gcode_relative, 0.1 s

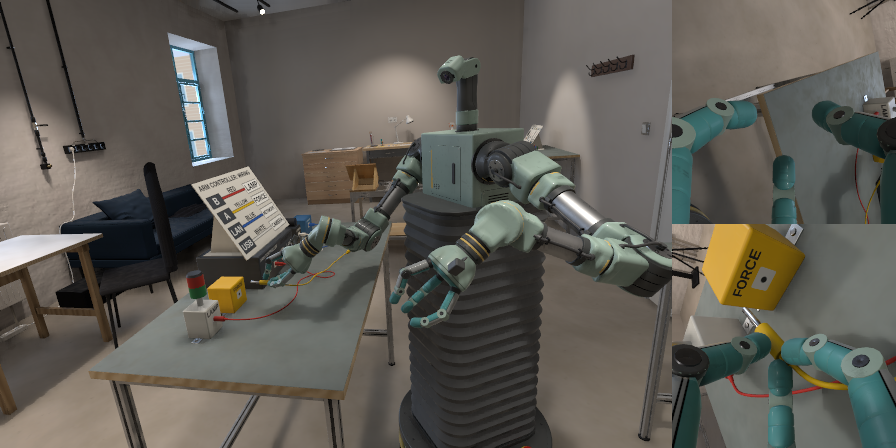R 662 -67 93, 71 -32 -62, -53 32 -78, 9, tips 0 -19 146, 8 2 143, -9 2 144. L 465 423 188, 78 -14 -62, 61 -10 79, 46, tips 0 31 147, 26 -15 146, -27 -15 146. Base. Camera 766 1011 546, -28 -92 -27, -95 31 -9

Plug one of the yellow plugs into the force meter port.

T1 G91 G1 X5.1 Y-3.0 Z-7.1 A-0.2 B0.1 C-0.2 S0.0
